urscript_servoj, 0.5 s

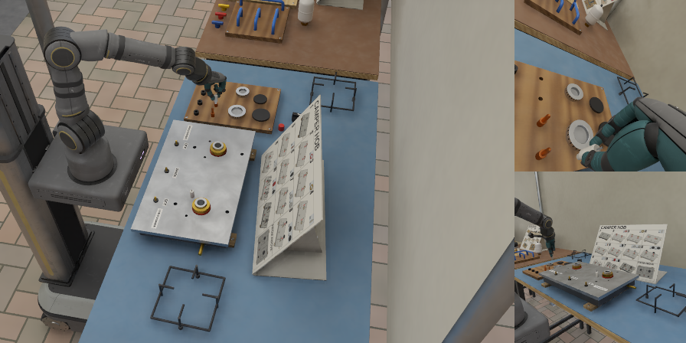R joints 23 -8 48 117 30 36 -38, 400 232 106, 0 0 -100, 71 71 0, 1, tips 13 29 105, 14 49 105, 5 38 53. Torso joints 461. Base. Camera 713 -1008 1229, -9 65 -76, 98 17 3
servoj([0.4007, -0.1376, 0.8380, 2.0456, 0.5245, 0.6239, -0.6622])
rq_move(251)
set_thumb([0.013, 0.029, 0.105])
set_index([0.014, 0.049, 0.105])
set_middle([0.005, 0.038, 0.053])
set_torso([0.461])
set_base([0.000, 0.000, 0.0000])

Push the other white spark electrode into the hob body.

servoj([0.4436, -0.2081, 0.5626, 2.1330, 0.7245, 0.7755, -1.0734])
rq_move(255)
set_thumb([0.014, 0.040, 0.101])
set_index([0.015, 0.039, 0.101])
